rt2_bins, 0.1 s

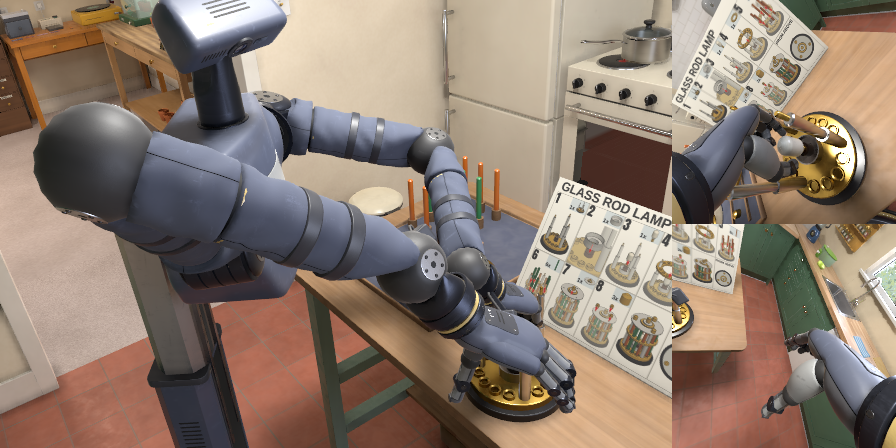R 414 -372 340, 0 0 -100, 100 0 0, 96, tips 15 -12 123, 21 106 124, 4 106 125, -13 107 122, -28 104 102. L 506 -21 112, -5 14 -99, -93 -36 0, 27, tips 15 -18 124, 15 -76 125, 6 -43 74, -10 -40 66, -22 -39 59. Base. Camera 287 -917 892, -8 87 -49, 99 3 -11

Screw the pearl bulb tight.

0 128 128 128 128 128 128 0 128 128 128 128 128 128 128 128 128 128 128 128 128 128 128 128 128 128 128 128 143 184 128 128 128 128 128 128 128 128 128 128 128 128 128 128 128 128 128 128
